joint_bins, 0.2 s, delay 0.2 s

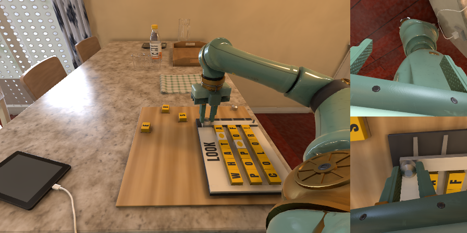R joints 48 83 -28 109 134 -127 -78, 407 -467 60, 0 0 -100, -57 -82 -1, 24. L joints 148 46 -86 113 -96 140 -156, 320 189 315, 0 0 -100, 0 -100 0, 110. Torso joints 274. Base. Head -45 36. Camera 154 -62 405, 57 -57 -59, -71 -71 0

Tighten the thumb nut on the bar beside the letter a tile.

130 128 126 128 128 129 146 0 128 128 128 128 128 128 128 255 128 128 128 128 128 128
